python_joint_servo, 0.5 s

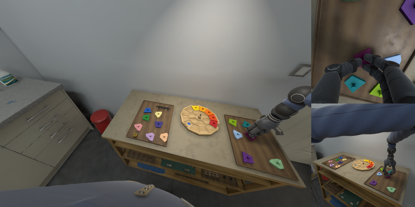R joints 107 59 -126 102 -67 4 21, 716 -489 36, 0 0 -100, -34 94 0, 1, tips 0 -14 176, 15 11 178, -15 8 177. Torso joints 707. Base. Camera 133 21 706, 67 25 -70, 35 -94 -1
arm.servo_j([1.863, 1.025, -2.205, 1.775, -1.167, 0.066, 0.365])
arm.gripper.move(0.001)
arm.move_thumb(0.000, -0.014, 0.176)
arm.move_index(0.015, 0.011, 0.178)
arm.move_middle(-0.015, 0.008, 0.177)
torso.move(0.707)
base.move(0.000, 0.000, 0.000)

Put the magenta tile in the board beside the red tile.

arm.servo_j([1.901, 1.027, -2.216, 1.790, -1.184, 0.080, 0.370])
arm.gripper.move(0.000)
arm.move_thumb(0.000, -0.010, 0.175)
arm.move_index(0.015, 0.007, 0.177)
arm.move_middle(-0.015, 0.007, 0.176)
torso.move(0.708)
